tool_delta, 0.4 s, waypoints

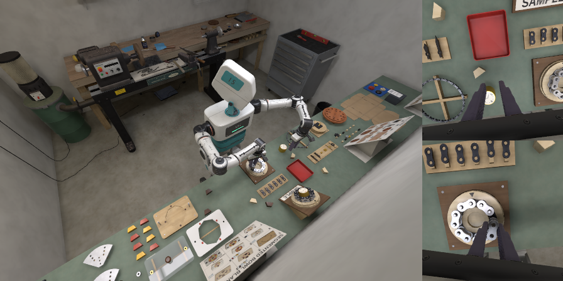R 291 1159 670, 0 100 0, -94 0 -33, 23. L 589 1088 772, -1 100 0, -84 0 -55, 32. Base. Camera 2095, -1 79 61, 100 1 0

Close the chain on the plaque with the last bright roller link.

R500500504500500501495 L500500500500500500500 B500500500
